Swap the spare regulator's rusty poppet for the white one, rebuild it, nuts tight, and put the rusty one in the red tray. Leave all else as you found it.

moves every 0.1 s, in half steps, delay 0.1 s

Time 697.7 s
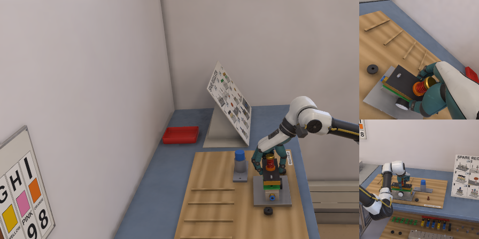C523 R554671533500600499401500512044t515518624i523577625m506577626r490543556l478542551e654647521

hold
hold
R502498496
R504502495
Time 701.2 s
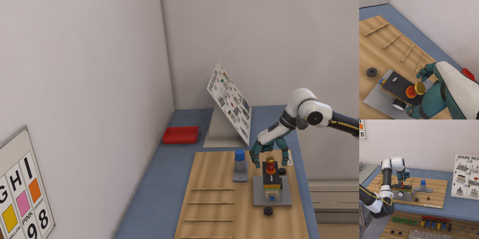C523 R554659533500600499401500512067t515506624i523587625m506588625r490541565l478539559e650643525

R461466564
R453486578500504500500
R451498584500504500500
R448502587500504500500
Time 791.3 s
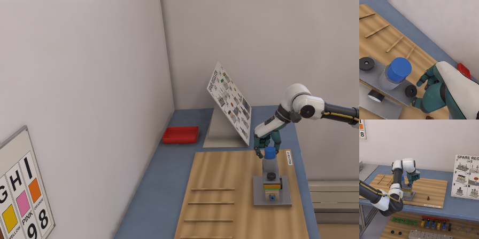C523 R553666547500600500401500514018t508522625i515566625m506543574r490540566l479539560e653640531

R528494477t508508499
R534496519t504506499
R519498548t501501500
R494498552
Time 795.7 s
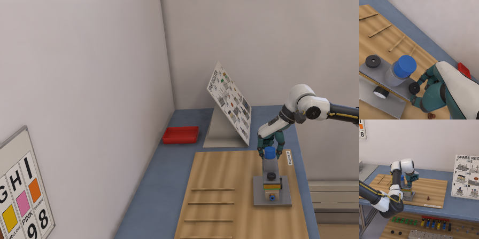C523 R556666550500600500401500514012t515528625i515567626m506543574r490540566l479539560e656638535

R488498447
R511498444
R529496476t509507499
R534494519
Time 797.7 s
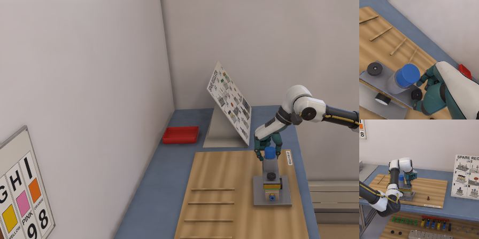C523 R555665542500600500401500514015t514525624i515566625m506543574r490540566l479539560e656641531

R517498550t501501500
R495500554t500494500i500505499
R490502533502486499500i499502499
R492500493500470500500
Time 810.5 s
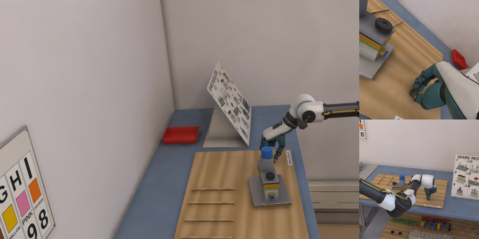C523 R564684579493600500401493514004t515537624i524554625m507557625r490540565l479539558e666630546

Rm499492497r500500497l501500497
Rr500500497l500500498
R500494497r500500497l500500498
R500472497r500501497l500500498
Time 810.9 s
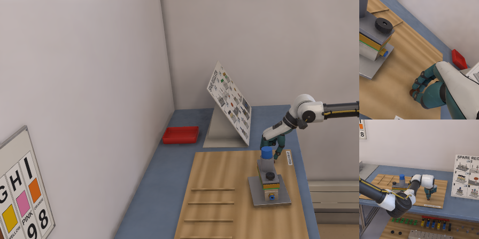C523 R564684579493600500401493514002t515538624i523554625m505556625r490540561l479540555e666630546

R497444500
R490422510503504498500m500494497r500501498l500501498
R480414520505508494500
R465420534510516490500t501511496r500501498
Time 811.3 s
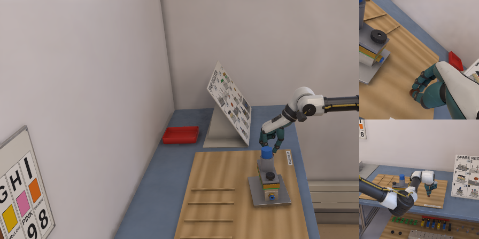C523 R563674581494600502401494516002t515538624i523554625m505556625r490541558l479540552e664625550

R457436542514522485500l500501499
R458452537514520485500r500501499
R466464528510516487500t501512496m500493497r500501499l500501499
R482480516507510492500
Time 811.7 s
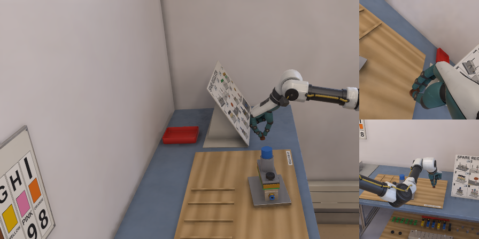C523 R555662589504599509404501528002t515538624i523554625m506556625r490542557l478542551e646625543

R495490504505504496500r499501499
Rm500493496
hold
hold
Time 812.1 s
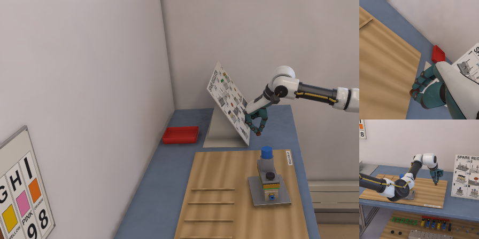C523 R554660591507599512405503531002t515538624i523554625m506556625r490543556l478542551e643624541

R500496497
Re498502504
R502494499e499508506
Re500512507
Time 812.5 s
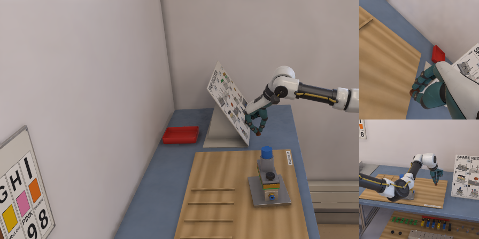C523 R553660591507599512405503531002t515538624i523554625m506556625r490543556l478542551e643625541

R503492498e500514510
Re501516512
Re500520513
R502492499e498522514
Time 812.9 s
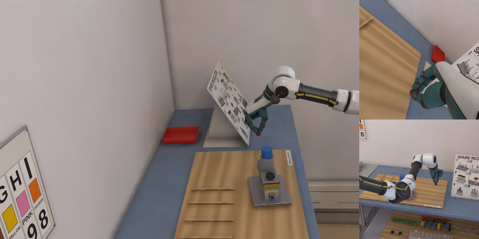C523 R554660591507599512405503531002t515538624i523554625m506556625r490543556l478542551e643629543

Re496524515
Re496526515
Re496526515
Re495526516
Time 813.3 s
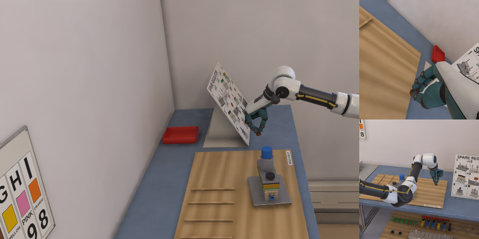C523 R553660591507599512405503531002t515538624i523554625m506556625r490543556l478542551e643635546

Re496526515
Re495526516
Re494528519
Re496516508
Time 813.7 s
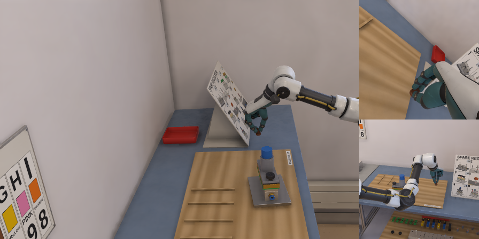C523 R554660591507599512405503531002t515538624i523554625m506556625r490543556l478542551e642640549

Re494516512
Re492530513
Re491528514
Re490530517
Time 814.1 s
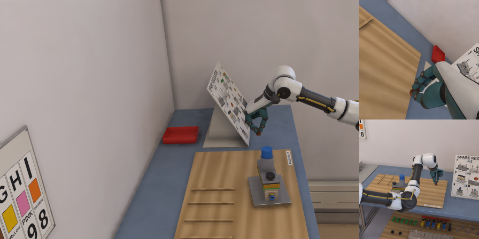C523 R554660591507599512405503531002t515538624i523554625m506556625r489543556l478542551e641645552

Re494522512
Re496506505
R505500496e494522509
Rt500511496m500492496e488530511
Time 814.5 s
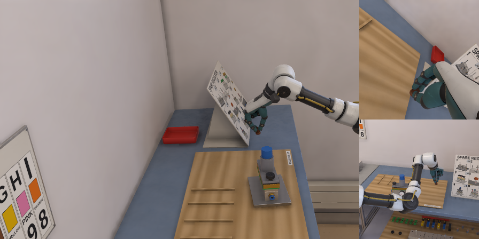C523 R554659591507599512405503531002t515538624i523554625m506556625r490543556l478542551e640647553

R499496498e488524511
R502494499e492518509
Re494512505
R504496499
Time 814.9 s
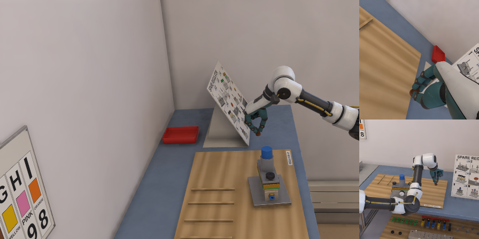C523 R553660591507599512405503531002t515537624i523553625m506556625r490543556l478542551e639651555

R503498498e497506500
hold
hold
hold
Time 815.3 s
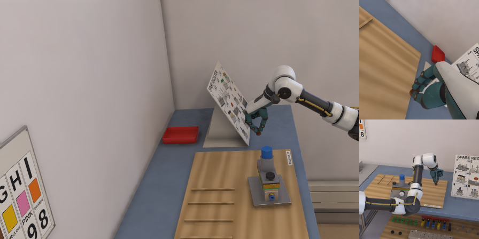C523 R554660591507599512405503531002t515537624i523553625m506556625r490543556l478542551e639652555

hold
hold
B500499501
B499495504
B498489509
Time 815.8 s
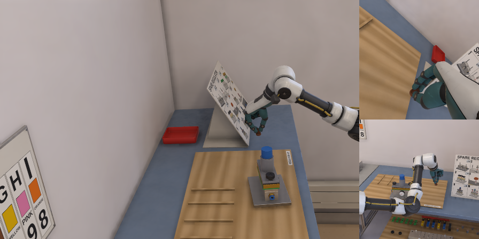C523 R553660591507599512405503531002t515537624i523553625m506556625r490543556l478542551e638652555

R503498500 B498483513
B497478517
B496473521
Ri499495498 B496468525
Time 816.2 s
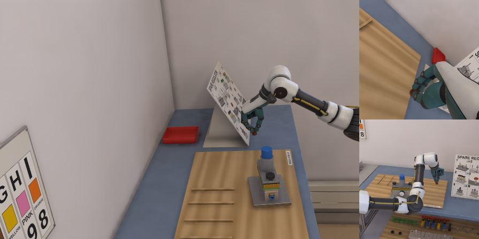C523 R548660593507599512404503527002t515537624i523553625m506556625r490543556l478542551e634652561

B496463529
B495459532
B494456535
B494453537
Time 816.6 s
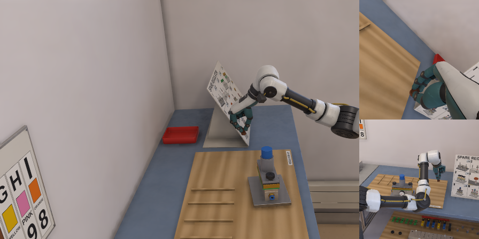C523 R537660596506599513402503519002t515537624i524553625m506556625r490543556l478542551e624652573

B495450539
B494447541
B494447542
B494446543
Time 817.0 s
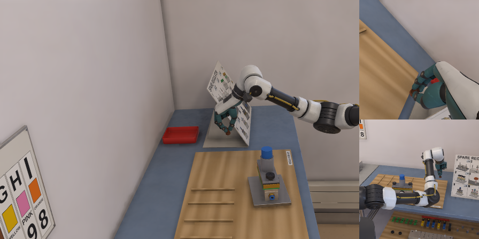C523 R522661599504599513400503508002t515537624i524553625m506556625r490543556l478542551e611652586

B494445543
B494445543
B494447542
B494448541
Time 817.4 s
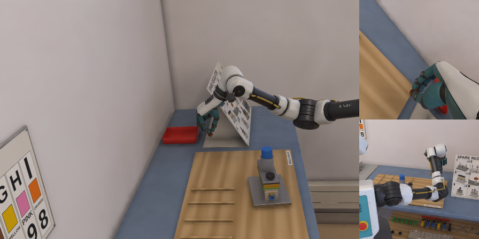C523 R503660600502599514400503494002t515537624i524553625m506556625r490543556l478542551e595652598

B494450539
B494453537
Ri499496499m499491495 B495456534
B495460532
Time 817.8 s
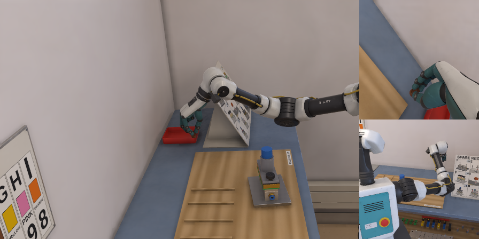C523 R490660599501599514401503484002t515537624i524553625m506556625r490543556l478542551e580652607

B496464528
B496469525
B497473521
B497478517
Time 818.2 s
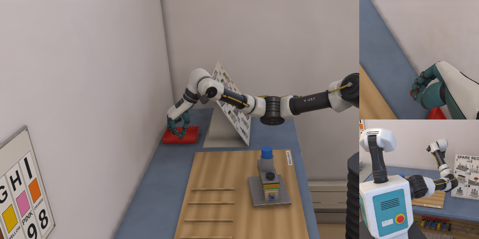C523 R479660598500599514403503477002t515537624i524553625m505556624r490543556l478542551e569652612

B498484513
B498490509
hold
hold
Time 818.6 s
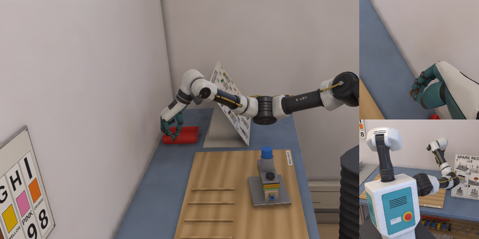C523 R474660597500599514404503473002t515537624i524553625m505556624r489543556l478542551e565652614

hold
hold
hold
hold
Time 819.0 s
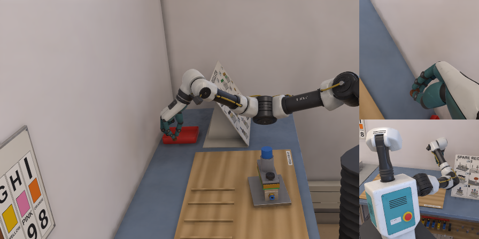C523 R475660596499599514404503473002t515537624i524553625m505556624r490543556l478542551e565652614

hold
hold
R504496508500510502500
R505498516502520504500
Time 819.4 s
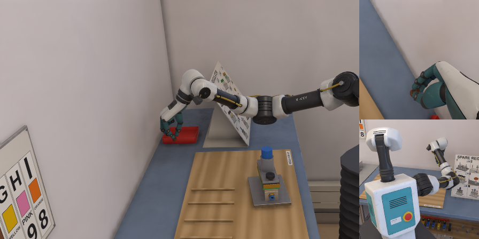C523 R475660597499599514403503476002t515537624i524553625m505556624r490543556l478542551e565652614

R505498524502528504500
R506498528502532506500t499511497i499495498
R506498532502536506500
R506496532504536506500
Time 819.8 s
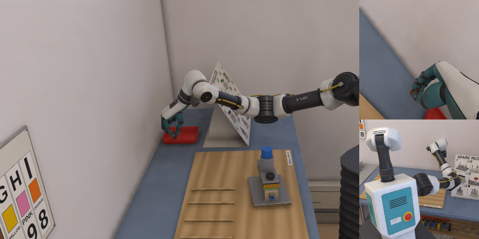C523 R475661604499599516400499501002t514537624i524553625m505556624r490543556l478542551e567652616

R506496532504536506500
R506496532502536506500t499509497i499497499m500493496
R506498532502538506500t499508497i499498499m501494497
R506498530504538504500t500507497
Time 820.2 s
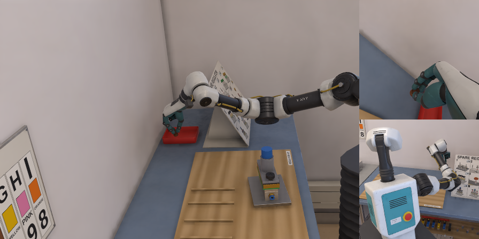C523 R476661610500598517403495523003t514537624i524553625m506556624r490543556l478542551e567654615

R506498530504536504500t500506498m500495498
R506496530504536506500t500509497m499493497
R506498532504536506500t501512496i499496499m499492496
R504498530502536506500
